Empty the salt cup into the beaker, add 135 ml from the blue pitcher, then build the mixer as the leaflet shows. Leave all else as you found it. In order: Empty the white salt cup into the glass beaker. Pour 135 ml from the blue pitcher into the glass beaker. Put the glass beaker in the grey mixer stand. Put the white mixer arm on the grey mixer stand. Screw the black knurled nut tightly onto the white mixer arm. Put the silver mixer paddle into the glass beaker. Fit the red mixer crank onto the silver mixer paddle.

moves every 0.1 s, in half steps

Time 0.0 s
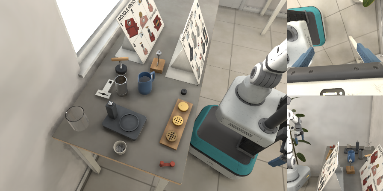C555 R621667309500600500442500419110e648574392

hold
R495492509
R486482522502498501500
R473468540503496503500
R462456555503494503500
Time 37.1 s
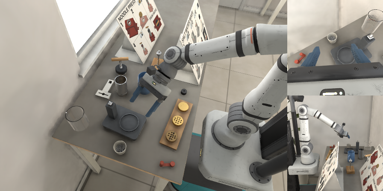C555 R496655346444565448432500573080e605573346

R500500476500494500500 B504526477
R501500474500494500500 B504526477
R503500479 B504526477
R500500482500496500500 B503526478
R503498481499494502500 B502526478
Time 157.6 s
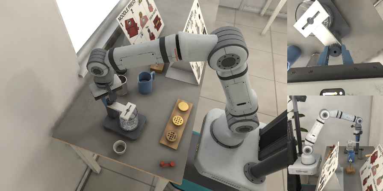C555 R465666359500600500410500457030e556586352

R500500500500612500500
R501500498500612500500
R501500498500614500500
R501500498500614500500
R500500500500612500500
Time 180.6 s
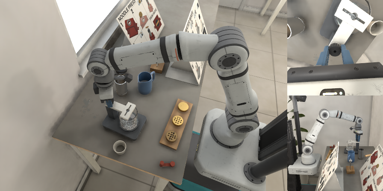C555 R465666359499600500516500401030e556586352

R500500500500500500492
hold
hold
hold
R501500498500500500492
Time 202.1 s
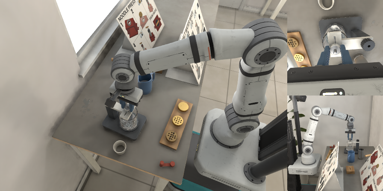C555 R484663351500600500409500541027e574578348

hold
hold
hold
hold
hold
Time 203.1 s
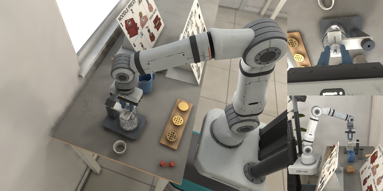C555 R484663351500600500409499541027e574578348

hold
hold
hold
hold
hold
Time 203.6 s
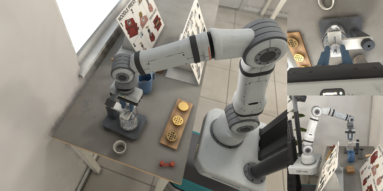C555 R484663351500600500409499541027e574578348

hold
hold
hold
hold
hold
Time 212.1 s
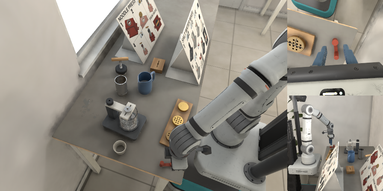C555 R530688304500600500502500400042e595574342

R503514500
R503524500
R503530500
R503534500
R503534500
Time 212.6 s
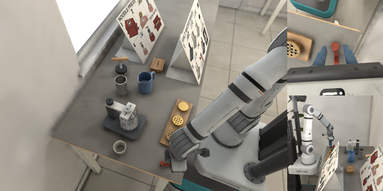C555 R531695304500600500502500400042e591574340

R503526500
R500518500
R500514500
R500510500
hold
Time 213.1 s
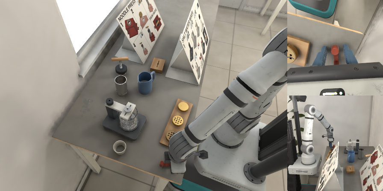C555 R531700304500600500502500400042e588575338

hold
R500500500
hold
R500500500500500500460
R500500500500500500460
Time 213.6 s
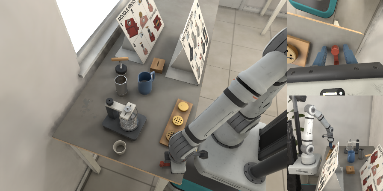C555 R531700304500600500502500400037e588575338

R500500500500500500460
hold
hold
hold
hold
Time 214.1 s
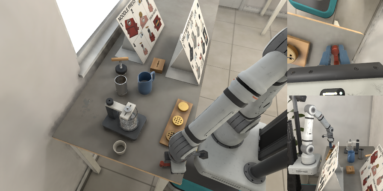C555 R531700304500600500502500400019e588575338

hold
R500496500
R500488500
R499474502
R497460503
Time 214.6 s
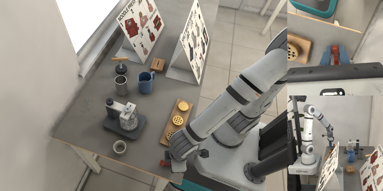C555 R531696305500600500502500400019e590575339

R493446505500504500500
R488438511500512500500
R481444518500522500500
R477456523500530500500
R473462524500534500500
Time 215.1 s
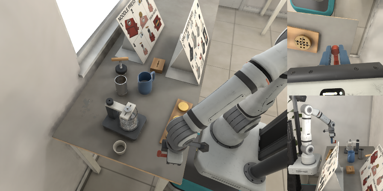C555 R527682309500600499484499401019e597574344

R472464529501536498500
R471464527503538500500
R471466527502538501500
R472466526500536500500
R472464526500536500500
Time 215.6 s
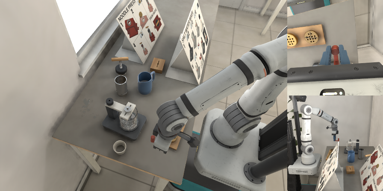C555 R519673316500600500452500412019e598573345

R472464526500536500500
R473464527502538501500
R473464527502538501500
R473464527500536500500
R475466529500536500500
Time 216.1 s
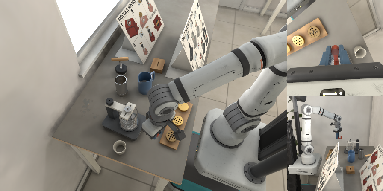C555 R512663323500600500426500433019e597573346

R472468529500536500500
R471474530500536500500
R469482532500538500500
R468486530502538501500
R468488530502536501500
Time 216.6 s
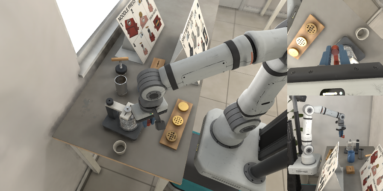C555 R504657332500600500407500462019e593574346

R468488530500536500500
R469488532500536500500
R469488532500536500500
R469488532500538500500
R469488532500538500500
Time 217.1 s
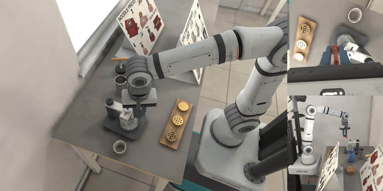C555 R496654340500600500400500496019e587575346

R469488532502536501500
R468486530502536501500
R468486530500536500500
R468492530500536500500
R471496527500536500500
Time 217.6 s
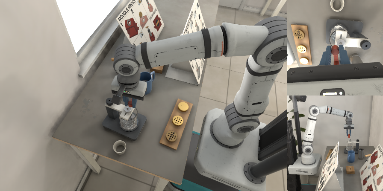C555 R487652348500600500404500529019e580576348

R477500520500530500500
R484504512500522500500
hold
hold
R500498500502500501500
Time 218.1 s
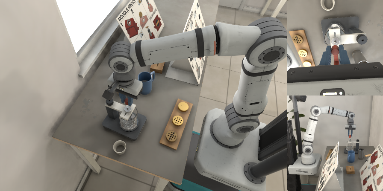C555 R484652351500600500409500541019e576577348

hold
hold
R497508497
R494514498
R496522499
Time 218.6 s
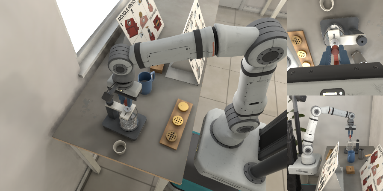C555 R483654350500600500409500541019e576577348

R499524502
R500524500
R500520500
R500514500
R500508500
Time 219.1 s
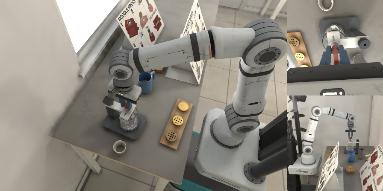C555 R483659350500600500409500541019e574578348

R503504500
hold
hold
R500500500
hold
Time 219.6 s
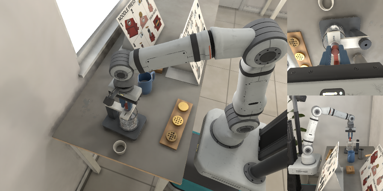C555 R484660350500600500409500541019e574578348

hold
hold
hold
hold
hold
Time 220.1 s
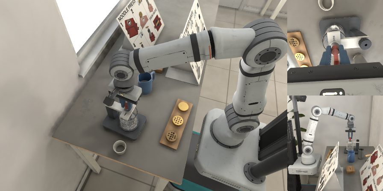C555 R484660350500600500409500541019e574578348

hold
hold
hold
hold
hold
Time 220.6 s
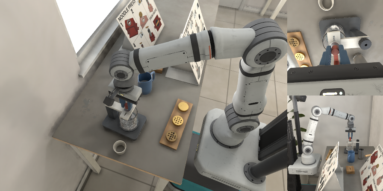C555 R484660350500600500409500541019e574578348

hold
hold
hold
hold
hold
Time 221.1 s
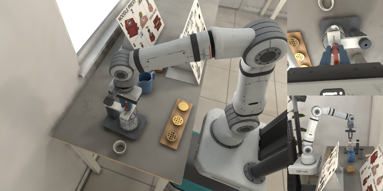C555 R484660350500600500409500541019e574578348

hold
hold
hold
hold
hold
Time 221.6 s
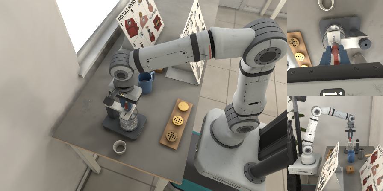C555 R484660350500600500409500541019e574578348

hold
hold
hold
R502500501
hold
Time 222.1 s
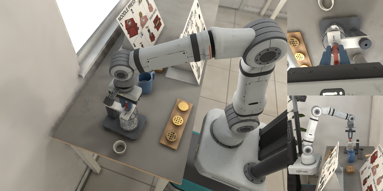C555 R484660351500600500409500541019e574578348

R502500501
hold
hold
R500502500
R500504500
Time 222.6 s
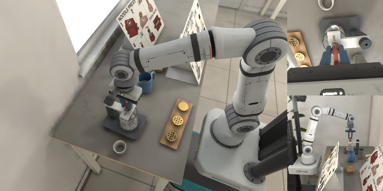C555 R484660351500600500409499541019e575578348

R502506501
hold
R502508501
hold
hold
